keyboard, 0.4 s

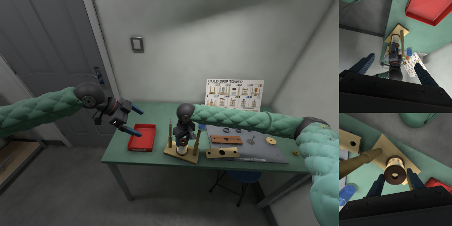R 75 580 455, 0 100 1, -82 0 -57, 61. L -127 386 402, 64 75 17, -9 -15 99, 109. Base. Camera 689, 0 64 77, 100 0 0

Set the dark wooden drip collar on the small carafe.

R> w1 z12
